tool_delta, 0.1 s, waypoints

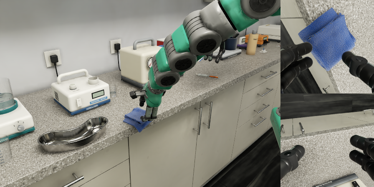R 325 281 1004, -26 94 -22, -72 -34 -61, 62, tips 0 -40 146, 12 39 147, -12 39 147. L 5 406 753, -27 83 49, -22 -55 81, 40, tips 0 29 145, 12 -28 147, -12 -28 146. Camera 473, -1 41 91, 100 2 0

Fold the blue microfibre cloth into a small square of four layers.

R500500500500500500501t500500500i500500499m500500500 L500507500507494516501t500501500i500500500m500500500
